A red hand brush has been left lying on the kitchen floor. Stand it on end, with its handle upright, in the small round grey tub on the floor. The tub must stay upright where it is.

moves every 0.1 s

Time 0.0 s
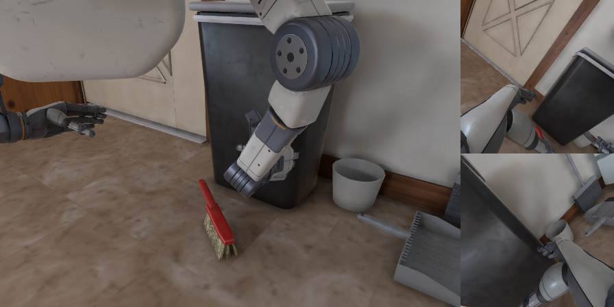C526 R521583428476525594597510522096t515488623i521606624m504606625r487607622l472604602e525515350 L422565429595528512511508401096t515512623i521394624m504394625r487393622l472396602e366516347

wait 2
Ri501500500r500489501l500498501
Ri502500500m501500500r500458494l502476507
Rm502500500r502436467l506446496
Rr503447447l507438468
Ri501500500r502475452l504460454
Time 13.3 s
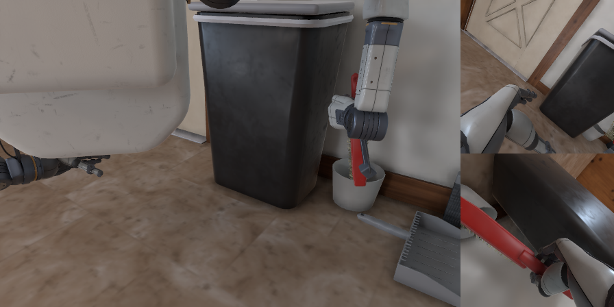C526 R582564443572500570433525570000t516539621i525554622m504546621r490544556l478542551e563489402 L422590429595528512511508401096t515512623i521394624m504394625r487393622l472396602e366540347

R531494538512507509500
R527498536510506510500
R524501533508505510500t500530485i494488495
R518505525505505508500
R512505517503504506500
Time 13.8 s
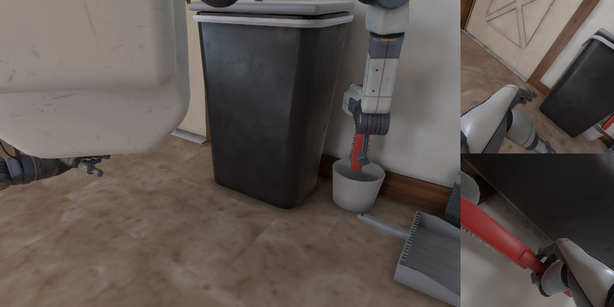C526 R596564459578501562438502578000t514540621i525553623m504546621r490544555l478542551e563495400 L422590429595528512511508401096t515512623i521394624m504394625r487393622l472396602e366540347

R505503509i495486493
R501501502
hold
R500500500
R500500500500501500500
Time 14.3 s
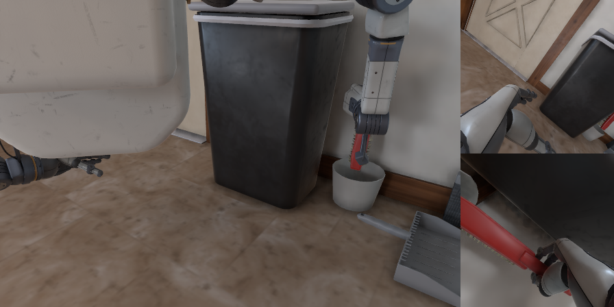C526 R596565461579502561439501579000t514540621i526551622m504546621r490544556l478542551e563496399 L422590429595528512511508401096t515512623i521394624m504394625r487393622l472396602e366540347

R500500501502504499500
R500501502504508497500
R500502503505512495500
R501503502505514495500t501529485i493486494m501492496
R500505503506515494500
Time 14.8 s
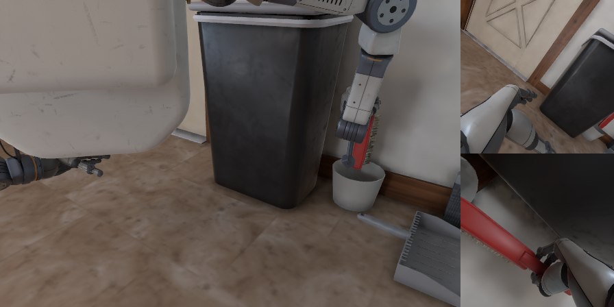C526 R597566461589492544455498590000t514540621i528551622m505546622r490544556l478542551e563503397 L422590429595528512511508401096t515512623i521394624m504394625r487393622l472396602e366540347

R500509503506515494500
R501522502504510496500t502530484i492486492m500493496
R502536500
R501542499
R499540499
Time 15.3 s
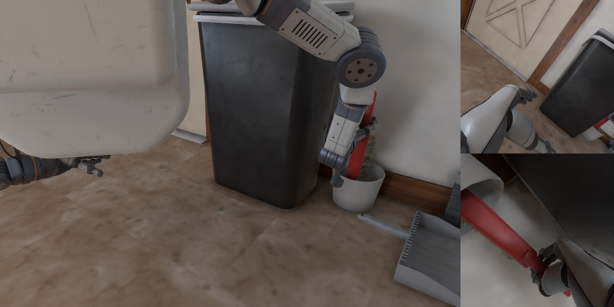C526 R598582461593485533466495594000t514542621i522551621m505547622r490544555l478542551e556525395 L422590429595528512511508401096t515512623i521394624m504394625r487393622l472396602e366540347

R500534500t501527486i498487494m500492495
R501528501
R501520501t501528485i496485493m500492496
R499515500t500529485m498496499
R500512500t501530485i493485493m498494498
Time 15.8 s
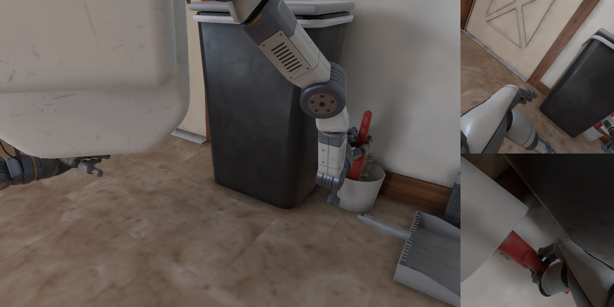C526 R598594461593485533466495594000t514542621i524550621m505548623r490544555l478542551e543540398 L422590429595528512511508401096t515512623i521394624m504394625r487393622l472396602e366540347

R500510500t502529485i495485493m500488494
R501507499
R500505500
R500503500m499490494
hold
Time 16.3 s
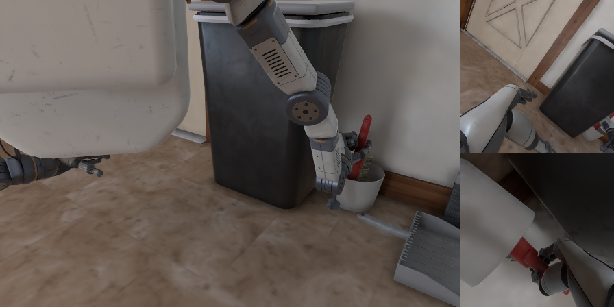C526 R598597461593485533466495594000t514542621i522551622m506547623r490544555l478542551e537544401 L422590429595528512511508401096t515512623i521394624m504394625r487393622l472396602e366540347

hold
Rm498492496
R500500500
Rm499490495
Rm500485490
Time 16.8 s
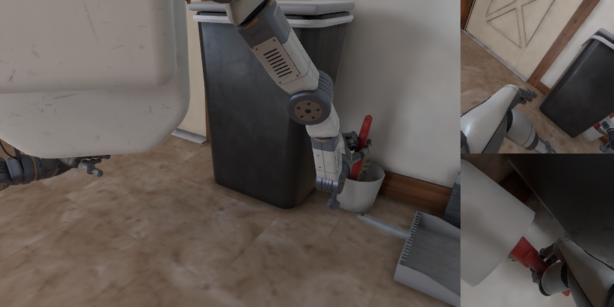C526 R598597461593485533466496594000t513543621i522551622m503547623r490544555l478542551e538544400 L422590429595528512511508401096t515512623i521394624m504394625r487393622l472396602e366541347

Rm501484489
R500500500t502525488i498486494m501485490
R500501499t500511496i499494498m500494497
R499502499t499499500i501500500m498501501
Rt499498500i503502500m498503501
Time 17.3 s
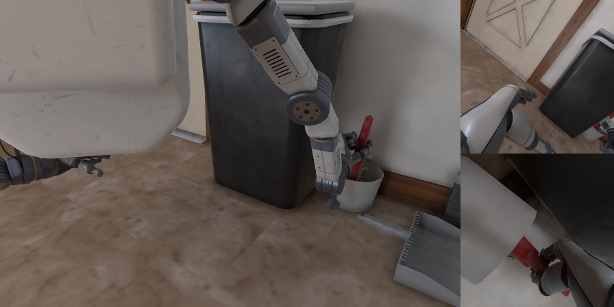C526 R598597461593485533466495594000t515541621i522552623m505547624r490543555l478542551e538544400 L422590429595528512511508401096t515512623i521394624m504394625r487393622l472396602e366540347

R499502499t499496500i501504500m497505500
Rt499483502i501517502m498519501r500498504l500499503
Rt500465502i502532502m498531501
Rt501460502i501537503m500541501r500498507l501498506
Rt501469501i501531501m503530502r500500504l500499503
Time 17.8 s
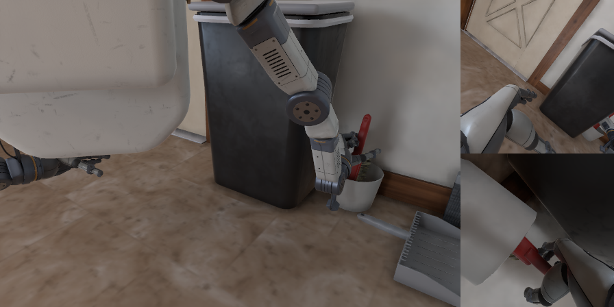C526 R598597461593485533466495594066t514505624i523588626m502584625r490541561l478540555e538544400 L422590429595528512511508401096t515512623i521394624m504394625r487393622l472396602e366540347

Ri500517500m504522500r500499503l500500503
Rr500500502l500500502
hold
Rr500500502
Rr500500502l501500501
hold
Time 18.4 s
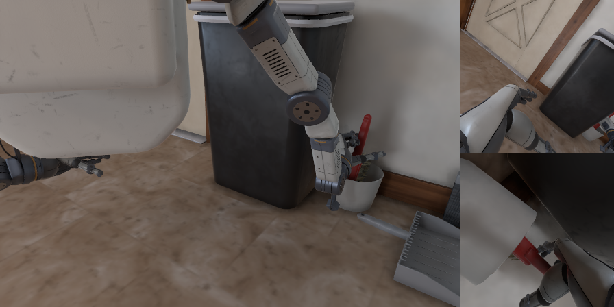C526 R598597461593485533466495594090t514494624i524599626m506599625r490541565l479540558e538544400 L422590429595528512511508401096t515512623i521394624m504394625r487393622l472396602e366540347

R499500500
Rr500499501l500499501
hold
R499500500
R495500498
R492500496
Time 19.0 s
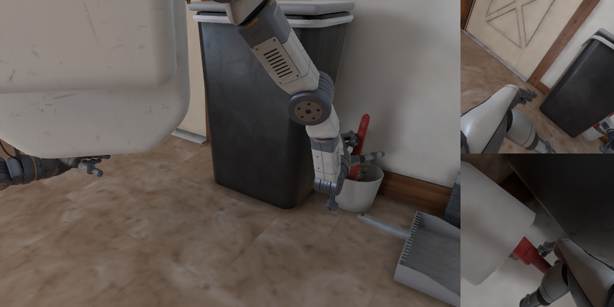C526 R596597461593485533466495594090t514494624i524599626m506599625r490540566l479539560e539544399 L422590429595528512511508401096t515512623i521394624m504394625r487393622l472396602e366540347

R486497490
R479494483
R478490475
R481487469
R484485465
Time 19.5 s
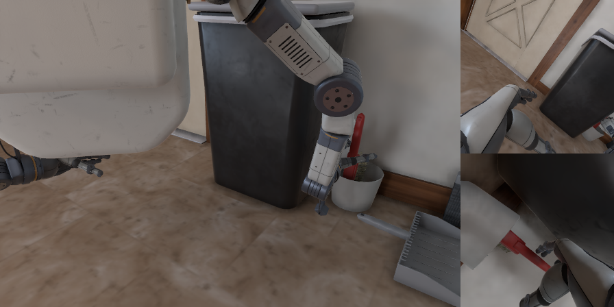C526 R587593450593486533466496594090t515494624i523599626m506599625r490540566l479539560e548535390 L422590429595528512511508401096t515512623i521394624m504394625r487393622l472396602e366540347

R486485464
R490485464
R493486467
R496491478
hold
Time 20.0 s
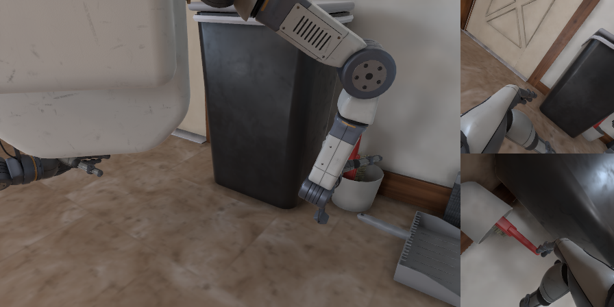C526 R581586433593486533466496594090t514494624i523599626m506599625r490540566l479539560e555527383 L422590429595528512511508401096t515512623i521394624m504394625r487393622l472396602e366540347

hold
hold
hold
hold
hold
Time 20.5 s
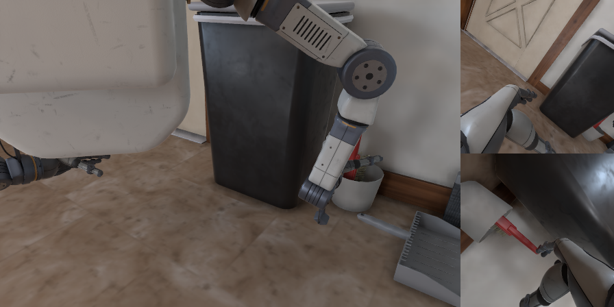C526 R581586432593485533466495594090t515494624i523599626m506599625r490540566l479539560e554527383 L422590429595528512511508401096t515512623i521394624m504394625r487393622l472396602e366540347

hold
hold
hold
hold
hold
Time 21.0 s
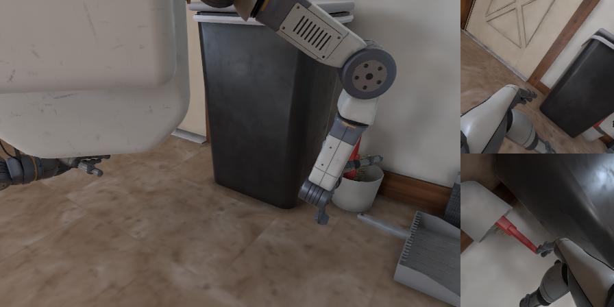C526 R581586432593485533466495594090t515494624i523599626m506599625r490540566l479539560e554527383 L422590429595528512511508401096t515512623i521394624m504394625r487393622l472396602e366540347

done
